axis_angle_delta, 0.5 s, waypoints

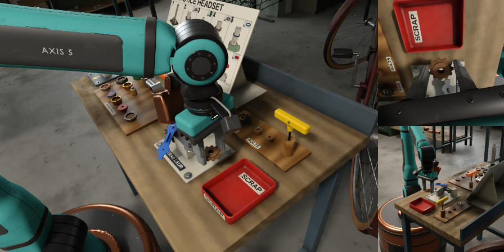R 514 -48 892, 0 1 -100, -88 -48 -1, 45. Camera 444 -429 1291, 7 77 -64, 96 -22 -15

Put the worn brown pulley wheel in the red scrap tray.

position: 3.4 -5.9 -3.4; rotation: -0.08 0.02 1.00 7.5; gripper: 3.5
